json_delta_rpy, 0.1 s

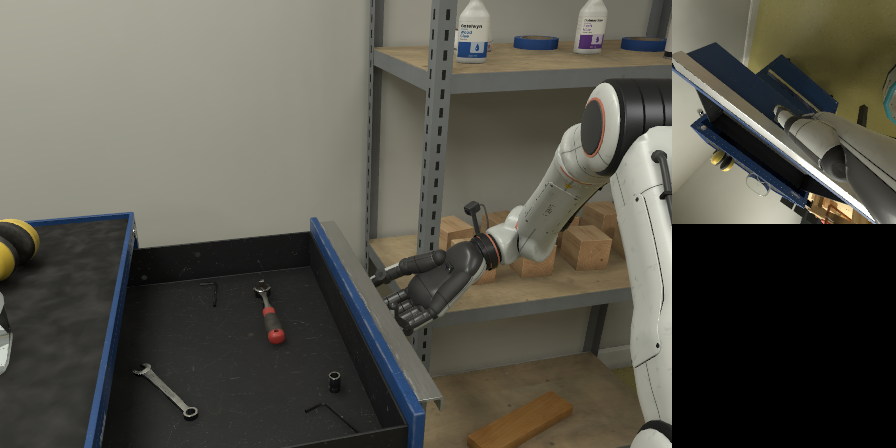R 560 -327 144, 66 68 33, 27 20 -94, 0, tips 92 135 113, 33 115 149, 6 119 158, -19 112 151, -45 97 129. Camera 148 454 606, 47 -78 -40, -86 -52 0

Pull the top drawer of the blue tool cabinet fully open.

{"arm": {"position": {"x": -1.1, "y": -0.4, "z": -0.1}, "index": {"index_x": 0.8, "index_y": -1.6, "index_z": 0.1}}}
